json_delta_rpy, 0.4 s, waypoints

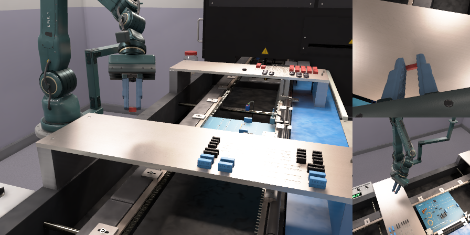R 333 -152 1071, 25 -57 -79, -90 -43 2, 17. Camera 671 -797 1310, -31 88 -35, 94 33 0

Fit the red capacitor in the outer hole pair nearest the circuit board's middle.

{"arm": {"position": {"x": 56.7, "y": 98.8, "z": -7.5}, "rotation": {"roll": 2.8, "pitch": 0.0, "yaw": 20.8}, "grip": 0.00}}
